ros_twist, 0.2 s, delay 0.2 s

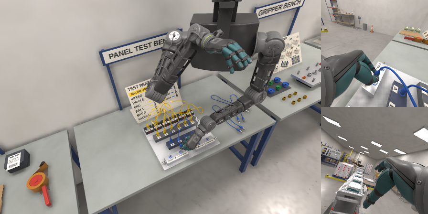R 439 58 738, 47 60 -65, 63 28 72, 96, tips 15 -12 123, 21 106 124, 4 106 125, -13 107 122. L 366 -161 104, -6 -62 -78, -100 9 0, 1, tips 15 -35 124, 16 -58 125, 7 -45 63, -10 -44 55. Base. Camera 1067 -33 1109, -70 -24 -68, -25 97 -9

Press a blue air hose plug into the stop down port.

right_twist: {linear: {x: 0.000, y: 0.000, z: 0.000}, angular: {x: 0.00, y: 0.00, z: 0.00}}
right_gripper: {position: 0.096}
right_thumb: {thumb_x: 0.000, thumb_y: 0.000, thumb_z: 0.000}
right_index: {index_x: 0.000, index_y: 0.000, index_z: 0.000}
right_middle: {middle_x: 0.000, middle_y: 0.000, middle_z: 0.000}
right_ring: {ring_x: 0.000, ring_y: 0.000, ring_z: 0.000}
left_twist: {linear: {x: 0.001, y: -0.002, z: -0.005}, angular: {x: 0.00, y: 0.00, z: 0.00}}
left_gripper: {position: 0.000}
left_thumb: {thumb_x: -0.003, thumb_y: 0.038, thumb_z: 0.017}
left_index: {index_x: -0.008, index_y: -0.035, index_z: 0.020}
left_middle: {middle_x: 0.000, middle_y: 0.000, middle_z: 0.000}
left_ring: {ring_x: 0.000, ring_y: 0.000, ring_z: 0.000}
cmd_vel: {linear: {x: 0.000, y: 0.000}, angular: {z: 0.00}}
